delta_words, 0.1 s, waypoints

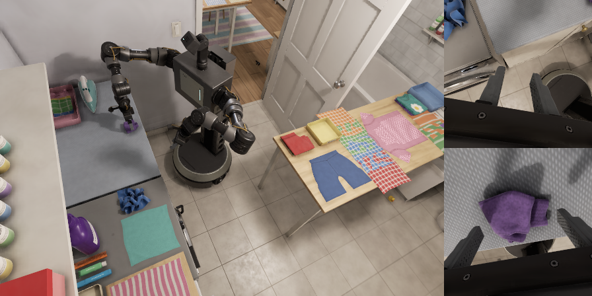R -493 1344 1082, 0 100 0, -44 0 90, 110. L -162 1167 801, -50 87 -1, 14 9 99, 38. Base. Camera 2238, 8 83 56, 100 -9 0

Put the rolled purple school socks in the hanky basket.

R down 35 away 1 tipaway 0 L up 1 tipaway 0 B500500500
